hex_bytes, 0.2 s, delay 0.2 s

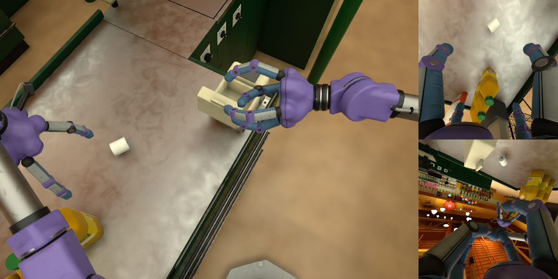R 40 606 362, -95 26 16, -27 -46 -85, 6, tips 0 19 152, 57 0 179, 0 45 179, -57 0 179. L -425 644 230, 0 100 0, 82 0 58, 195, tips 0 110 179, 110 0 179, 0 -110 179, -110 0 179. Camera 990, -4 92 39, 100 4 0

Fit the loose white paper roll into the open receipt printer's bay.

8438118147E782B80DF78800800800800800800800800800800800800800801800800800800000800800800800800800800800800800800800
